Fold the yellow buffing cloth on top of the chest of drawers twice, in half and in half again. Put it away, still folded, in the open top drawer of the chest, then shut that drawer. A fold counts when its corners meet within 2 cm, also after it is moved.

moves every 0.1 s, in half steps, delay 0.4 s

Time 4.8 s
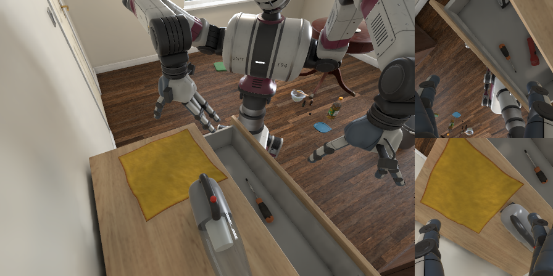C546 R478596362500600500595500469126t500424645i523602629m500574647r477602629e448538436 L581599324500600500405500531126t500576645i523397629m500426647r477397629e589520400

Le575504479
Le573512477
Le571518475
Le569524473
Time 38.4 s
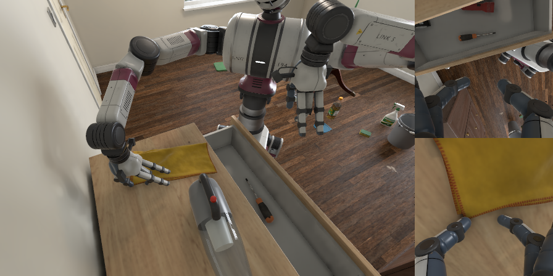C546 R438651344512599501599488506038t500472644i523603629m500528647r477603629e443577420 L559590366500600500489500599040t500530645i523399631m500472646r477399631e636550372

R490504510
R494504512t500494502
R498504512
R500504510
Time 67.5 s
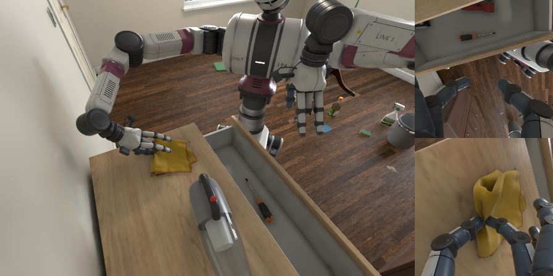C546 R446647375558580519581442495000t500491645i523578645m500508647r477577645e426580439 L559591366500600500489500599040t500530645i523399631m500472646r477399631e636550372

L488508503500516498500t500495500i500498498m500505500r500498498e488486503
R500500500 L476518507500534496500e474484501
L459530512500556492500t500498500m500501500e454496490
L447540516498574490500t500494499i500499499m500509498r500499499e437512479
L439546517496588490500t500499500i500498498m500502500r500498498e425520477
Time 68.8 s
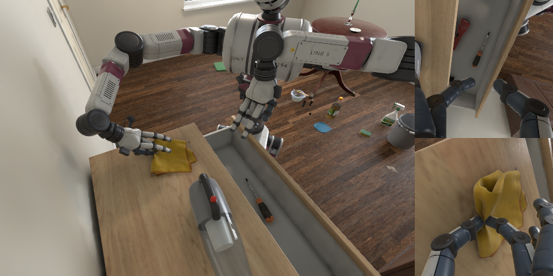C546 R446647375557580519582443495000t500491645i523578645m500508647r477577645e426579439 L537607373508599488583500556027t500524644i523401632m500479646r477401632e611554367

Re498506504 L437552515488588505500i500496496e476540495
L441548514488578507500i500498498e486538491
L448550508490568508500e492536492
L450548502492560510500e494540492
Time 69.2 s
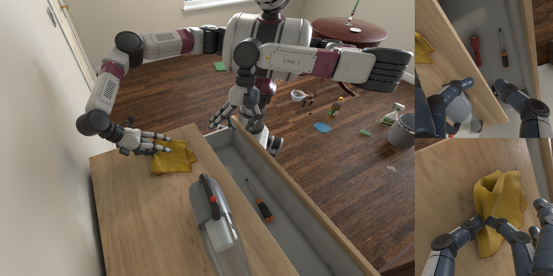C546 R446647375557580519582443495000t500491645i523578645m500508647r477577645e426579439 L523618377497597476599500488029t500525645i523401632m500478647r477400632e600560366

L452550502492556510500e494544492
L452552498492552512500e498546492
L452550496494548512500e498544494
L460544496496540512500e498540496
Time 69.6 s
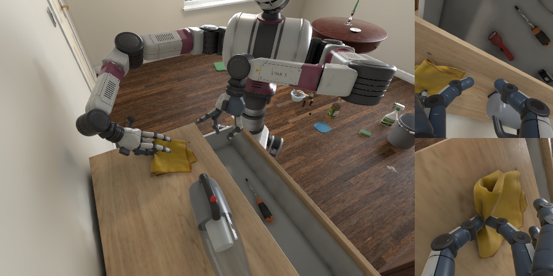C546 R446647375557580519582443495000t500491645i523578645m500508647r477577645e426580440 L510628380479595475576500435029t500525645i523398629m500478647r477400632e596568365

L468534497498530510500e502532496
L482518497498516506500e500518498
hold
hold
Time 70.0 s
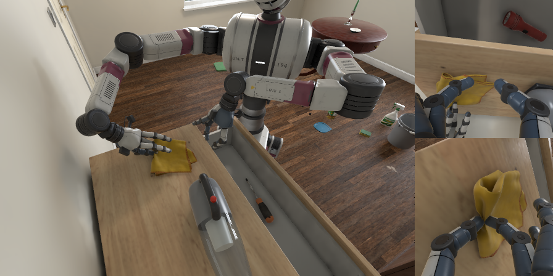C546 R446647375557580519582443495000t500491645i523578645m500508647r477577645e426580440 L499639380463591481545500411029t500525645i523398629m500478647r477400632e594577363

L502500500
hold
hold
R510480500501500514500 L516494501500504500500
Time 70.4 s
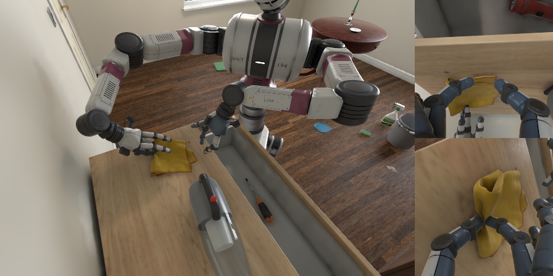C546 R446647375557580519582443495000t500491645i523578645m500508647r477577645e426580440 L495644380457589485532500405029t500525645i523398629m500478647r477400632e594581363

R520458499501500532500 L536484500500510500500
R528440497502500544500 L562472499500516500500e568486491
R532436497504500548500 L580466497500520500500e590486492
R534434497504500542500 L594466492502526498500e608488497
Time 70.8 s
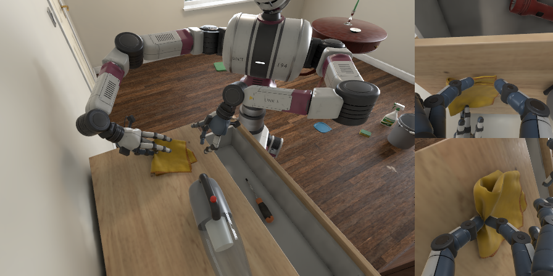C546 R446646375554582519584446494000t500491645i523578645m500508647r477577645e426578440 L496644380457589486531500405029t500525645i523398629m500478647r477400632e596581362

R538434498503500534500 L603468484502530498500e622494503
R542434498503500522500 L605476470500534498500e626502511
R544434498505500514500 L606484460500538498500e617506521
R546434498506502510500 L602490452500540496500e607508526
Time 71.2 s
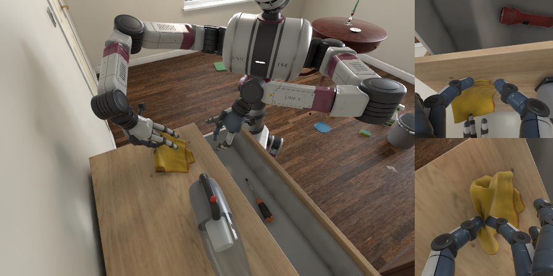C546 R452633374525594521597476493000t500491645i523578645m500508647r477577645e430563440 L512637379455589492517500401029t500525645i523398629m500478647r477400632e614578361

R548438498504510508500 L600494448500540496500e593512530
R552448502504532506500 L592496450500536496500e575518527
R554458506504554506500 L580496455500532496500
R548472510504566504500 L561498467500526496500
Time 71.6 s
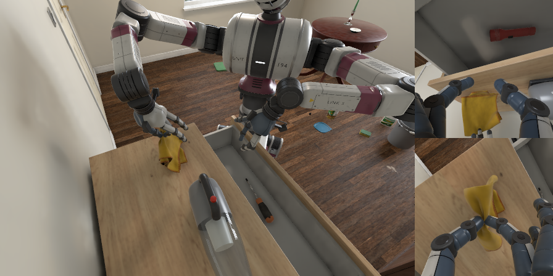C546 R461619374512596523599489492000t500491645i523578645m500508647r477577645e436552437 L534633371456590504490500400029t500525645i523398629m500478647r477400632e639579365

R544480510502572500500 L541496478500518498500
R539490514502574500500 L520500489
R535496513500574500500
R534500511500576498500e491480536
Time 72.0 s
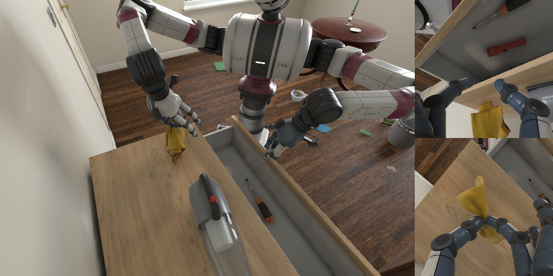C546 R471610374514597522594494465000t500491645i523578645m500508647r477577645e440547437 L550632363459590513469500405029t500525645i523398629m500478647r477400632e651582369

R534500511500576498500e495478536 L500498500
R533502513500576500500e503472534
R535502513500576500500
R535502513500574498500
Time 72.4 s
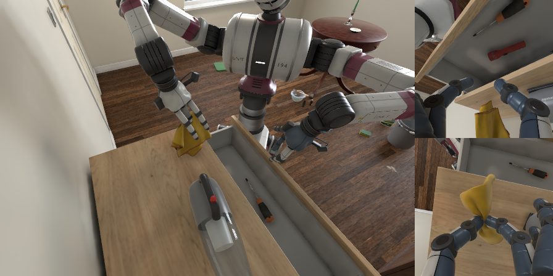C546 R480608377523597512562495422000t500491645i523578645m500508647r477577645e441540443 L554632361461590516463500407029t500525645i523398629m500478647r477400632e654582371

R535500513500574498500
R536500511500576500500
R536500511500576500500
R535502513500576500500e563444521
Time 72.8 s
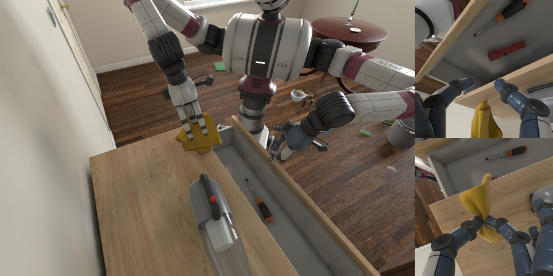C546 R487609379526596497511495401000t500491645i523578645m500508647r477577645e441534451 L554632361461591516464500407029t500525645i523398629m500478647r477400632e654582370

R535502513500574498500
R536502511500572498500
R534500509500568500500
R528500509500556500500
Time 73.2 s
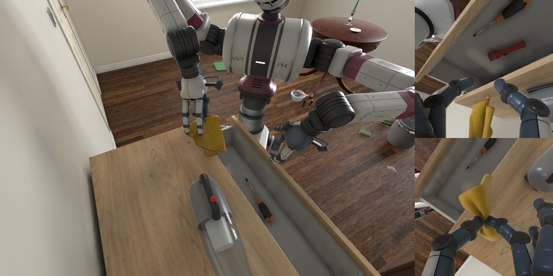C546 R496609382520596482450494413000t500491645i523578645m500508647r477577645e454520458 L554632361461591516464500407029t500525645i523398629m500478647r477400632e654582370

R520500507500540500500
R508500502500522500500
R502500500
hold
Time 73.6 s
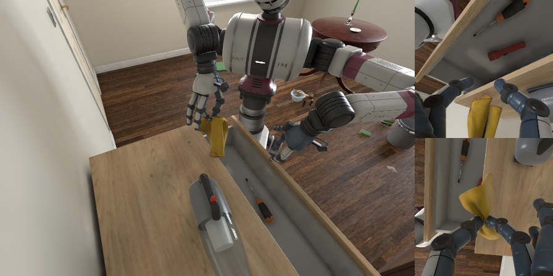C546 R503610384510596475416495447000t500491645i523578645m500508647r477577645e473509460 L554632361461591516464500407029t500525645i523398629m500478647r477400632e654582370

hold
hold
hold
hold
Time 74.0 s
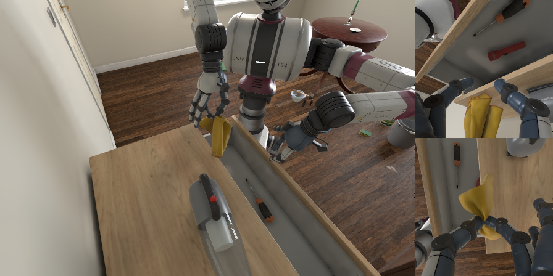C546 R504610384507596474411495455000t500491645i523578645m500508647r477577645e478508461 L554632361461591516464500407029t500525645i523398629m500478647r477400632e654582371

hold
hold
hold
hold
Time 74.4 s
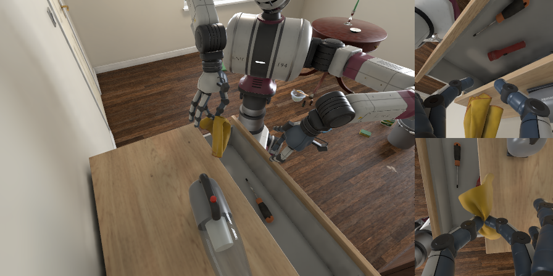C546 R504610384507596474411495455000t500491645i523578645m500508647r477577645e478508461 L554632361461591516464500407029t500525645i523398629m500478647r477400632e654582371

R498498496500508500500 L488502503504494508500t500506500m500493500
R494496490500514500500 L474504507505488516500t500510500m500489500
R493494486500520500500 L462504510507484524500
R491494484502526500500 L451504512509480530500m500495500e510530504
R489494482502528500500 L445504514509478534500e508534504
R489494480500528500500 L445506514507476534500e508532504
R489494480500528500500 L445506514505476534500e506530504
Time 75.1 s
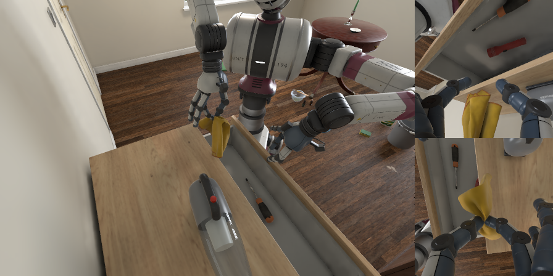C546 R503609383506596474408495461000t500491645i523578645m500508647r477577645e481507460 L550632362453587516469500405042t500531645i523398629m500470647r477400632e655584371

R489492482500528500500 L445506516502476536500e506534504
R489492482500526500500 L447506516500476536500
R491494482500526502500 L449508516501478534500
R491496484500522502500 L457506514501484528500
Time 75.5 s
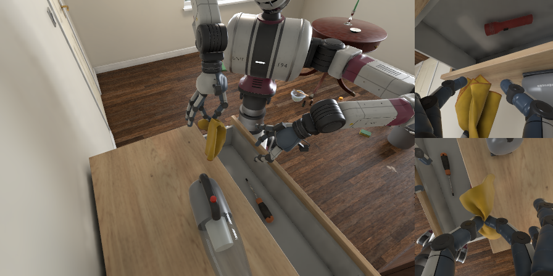C546 R501608379501597474403495478000t500491645i523578645m500508647r477577645e486507459 L540633364434574512483500401049t500534645i523398629m500467647r477400632e656589371

R495496488500516500500e508502492 L468502511499488522500
R496498494 L482500507499492514500
hold
hold
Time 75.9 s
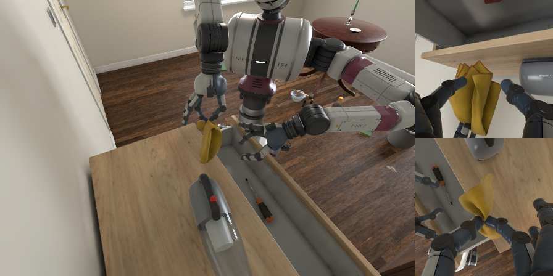C546 R498606375496597475400495498000t500491645i523578645m500508647r477577645e492507456 L528634367417556500500500400049t500534645i523398629m500467647r477400632e656596371

hold
hold
hold
R500498500500502500500
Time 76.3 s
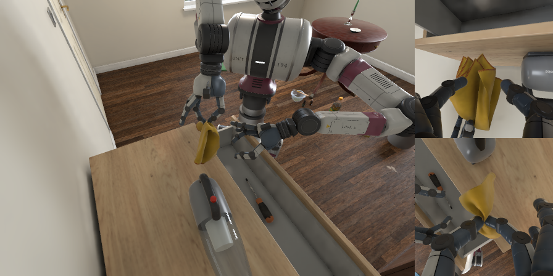C546 R497606374494597475400495505000t500491645i523578645m500508647r477577645e493507455 L523634369412547494506500400049t500534645i523398629m500467647r477400632e654602372

hold
R500500500
hold
hold
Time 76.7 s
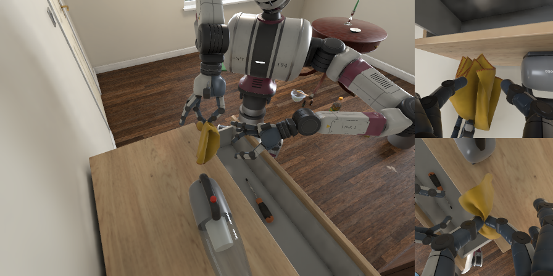C546 R497606374494597475400495505000t500491645i523578645m500508647r477577645e493507455 L523634369412547495506500400049t500534645i523398629m500467647r477400632e654602372

hold
hold
hold
hold
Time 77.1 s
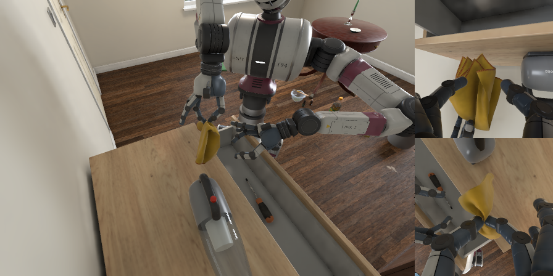C546 R497606374494597475400495506000t500491645i523578645m500508647r477577645e493507455 L523634369412547495506500400049t500534645i523398629m500467647r477400632e654602372

hold
hold
hold
hold
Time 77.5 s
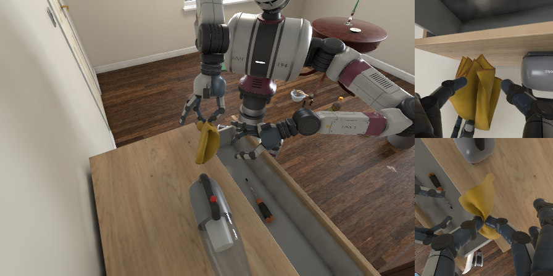C546 R497606374494597475400495506000t500491645i523578645m500508647r477577645e493507455 L523634369412547495506500400049t500534645i523398629m500467647r477400632e654602372

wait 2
L480504499500498500500t500497500m500503500r500497497
L458510500m500505499
L444514500500496498500t500489498i500504503m500516496r500499499
L442512500t500496499i500500501m500505499r500497497
L450506500500496500500t500500501i500499499m500497501r500497498
L458504498t500503501
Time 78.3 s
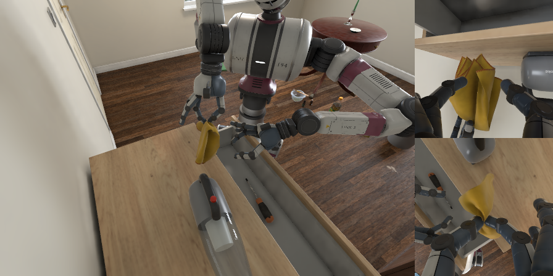C546 R497606374494597475400495506000t500491645i523578645m500508647r477577645e493507455 L521635369412547494507500400047t500534645i523398629m500469647r477401632e650605370

L464502496r500496496e462516492
L468500497
L480498499
hold
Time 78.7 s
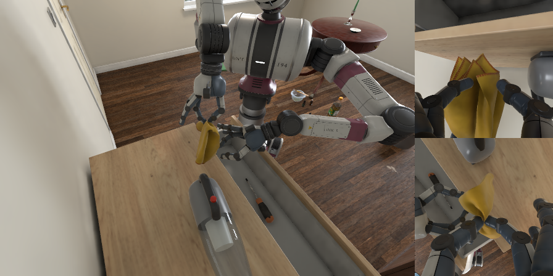C546 R497606374494597475400495506000t500491645i523578645m500508647r477577645e493507455 L509637369412547492509500400038t500529645i523399630m500474646r477400632e639609367

L500500500
hold
hold
hold
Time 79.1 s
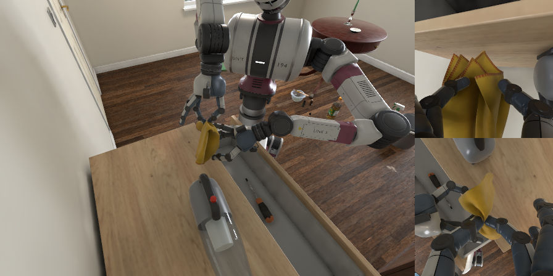C546 R497606374494597475400495506000t500491645i523578645m500508647r477577645e493507455 L504637368412547492509500400041t500530645i523398629m500471646r477398629e634610366

hold
hold
L498502500t500496500m500503500
L496502500t500495500m500504500
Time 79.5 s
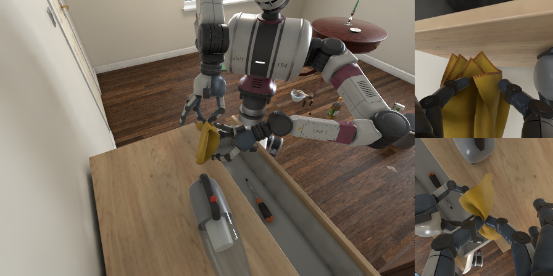C546 R497606374494597475400495506000t500491645i523578645m500508647r477577645e493507455 L504637368412547492509500400041t500531645i523398629m500471646r477397629e634610366

L496502500t500495500m500504500
L498500500t500495500m500504500
Lt500495500m500504500
Lt500495500m500504500
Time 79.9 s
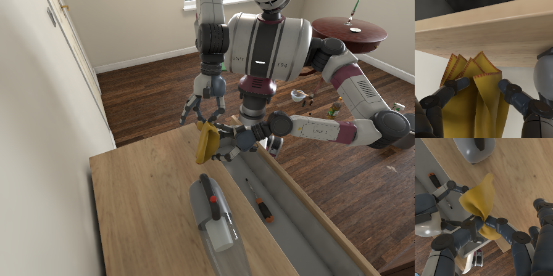C546 R497606374494597475400495506000t500491645i523578645m500508647r477577645e493507455 L504637368412547492509500400040t500530645i523398629m500472646r477397629e634610366

Lt500495500m500504500
Lt500495500m500504500
Lt500495500m500504500
Lt500495500m500504500
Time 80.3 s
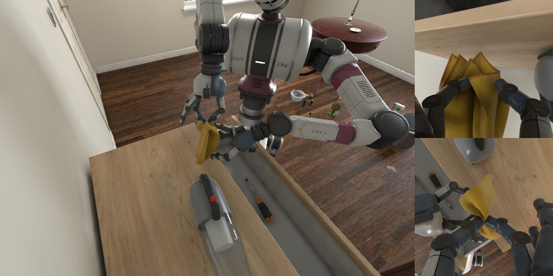C546 R497606374494597475400495506000t500491645i523578645m500508647r477577645e493507455 L503637368412547492509500400028t500523645i523398629m500477646r477397629e633610366

Lt500495500m500504500
Lt500495500m500504500
Lt500495500m500504500
Lt500495500m500504500
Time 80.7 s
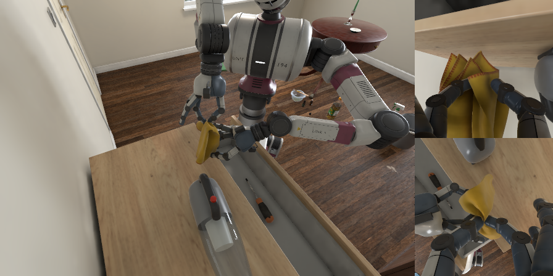C546 R497606374494597475400495506000t500491645i523578645m500508647r477577645e493507455 L503637368412547492509500400018t500518645i523398629m500482646r477397629e633610366

Lt500495500m500504500
Lt500495500m500504500
Lt500495500m500504500
Lt500495500m500504500
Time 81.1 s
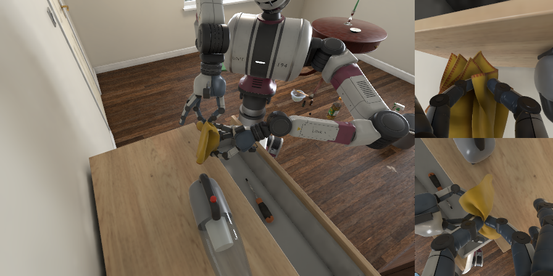C546 R497606374494597475400495506000t500491645i523578645m500508647r477577645e493507455 L503637368412547492509500400009t500513645i523398629m500486646r477397629e633610366

Lt500494500m500505500
Lt500494499m500506499
Lt500497499m500505499
Lt500487493i500502502m500519491r500503502
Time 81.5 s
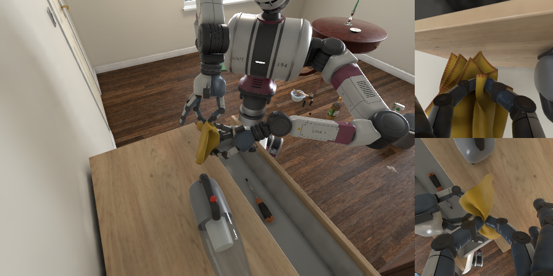C546 R497606374494597475400495506000t500491645i523578645m500508647r477577645e493507455 L503637368412547492509500400001t500508645i523398629m500490647r477397629e633610366

Lt500477486i500505504m500533480r500505504
Lt500470480i500506505m500543469r500506505
Li500506505m500542470r500506505
Li500506505r500506505
Li500507505r500507505
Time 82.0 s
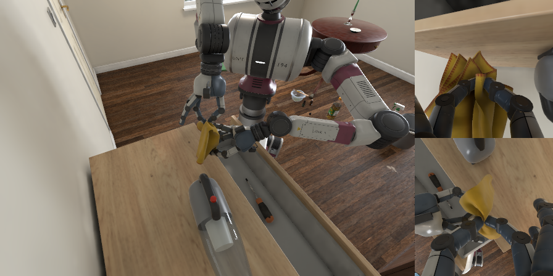C546 R497606374494597475400495506000t500491645i523578645m500508647r477577645e493507455 L503637368412547492509500400000t500507646i523398630m500490648r477398629e633610366

R500500500500494500500 Li500507504r500507504
R498500500500480500500 L504498498i500507504r500507504
R496500498500468498500 L508494496i500507504r500507504
R496500498500460498500 L512494495i500507504r500506503
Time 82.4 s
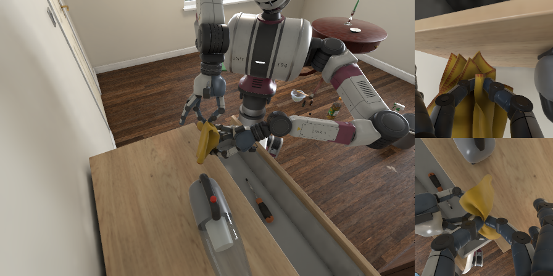C546 R497606374494597475400495506000t500491645i523578645m500508647r477577645e493507455 L503637368412547492509500400000t500506646i523405635m500490648r477405635e633610366

R496502498500454498500 L512494495i500507504r500506503
R496502498500448498500 L514492497i500506503r500505503
R496500496500444498500 L516492499
R494500496500442498500 L518492501r500504502
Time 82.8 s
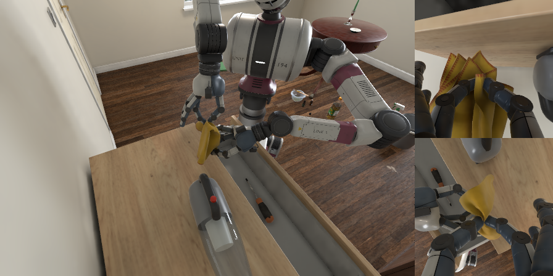C546 R497606373499597474401496489000t500491645i523578645m500508647r477577645e485508455 L504636368412547492509500400000t500506646i523415641m500490648r477415641e635609366

R494500496502440498500e419540485 L520490503
R496502496502436498500 L520490505
R494502494502434498500 L520490507i500501500
R496500494502432498500 L520490511
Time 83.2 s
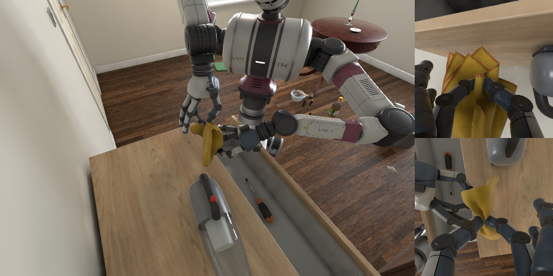C546 R497606373508597476410497456000t500491645i523578645m500508647r477577645e473511454 L507635367412547492509500400000t500506646i523421645m500490648r477420644e638608366

R496500494502430498500 L519490513
R496502494502430498500 L519490517
R496502494504430498500e474546463 L513492519
R498500494504430500500 L505496520
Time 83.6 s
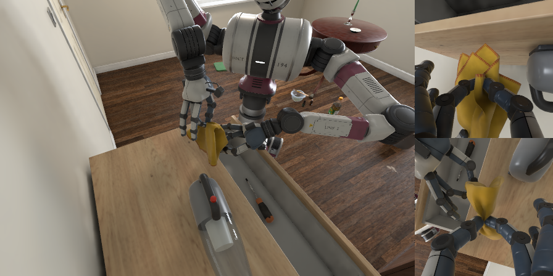C546 R495606372520597485445498417000t500491645i523578645m500508647r477577645e455523449 L512633368412547492509500400000t500506646i523422645m500490648r477422645e643605367

R498502494502430500500 L497500520
R498502494502432500500 L495500522e490520502
R498500496502434500500 L493502520e488522501
R498500496502436500500 L491502520e486516499
